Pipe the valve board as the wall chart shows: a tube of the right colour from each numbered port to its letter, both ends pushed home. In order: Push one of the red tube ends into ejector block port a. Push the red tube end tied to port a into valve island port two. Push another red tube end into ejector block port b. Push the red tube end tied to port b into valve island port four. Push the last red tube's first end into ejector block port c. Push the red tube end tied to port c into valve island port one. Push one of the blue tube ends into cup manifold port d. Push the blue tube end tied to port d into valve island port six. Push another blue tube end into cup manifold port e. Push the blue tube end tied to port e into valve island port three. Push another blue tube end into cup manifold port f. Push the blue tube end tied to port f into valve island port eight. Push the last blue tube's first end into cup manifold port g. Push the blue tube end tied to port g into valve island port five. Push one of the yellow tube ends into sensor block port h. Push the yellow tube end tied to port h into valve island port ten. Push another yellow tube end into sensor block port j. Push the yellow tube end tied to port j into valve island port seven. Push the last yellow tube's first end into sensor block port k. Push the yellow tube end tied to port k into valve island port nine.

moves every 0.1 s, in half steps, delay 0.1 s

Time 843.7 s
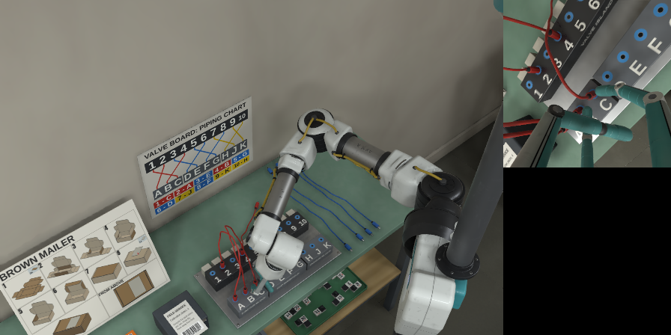C548 R496867471473592528564539433049t500553655i517510700m483510699e539776532

R535388491504476485500e514428517
R522378529507456474500
R503396573510440465500
R489426599510432460500
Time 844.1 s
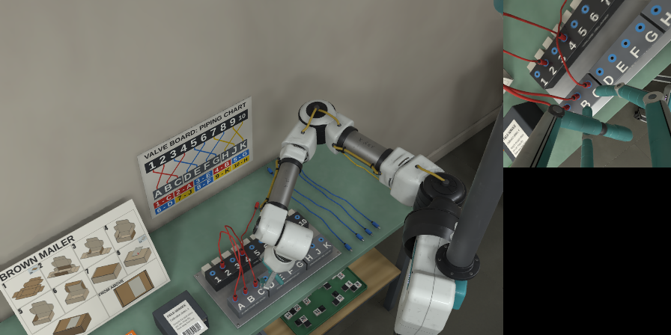C548 R502849471477594527577534446049t500553655i517510700m483510699e544763537

R480460614510430457500
R477482618510428457500
R481500613512428456500
R481508609513428458500
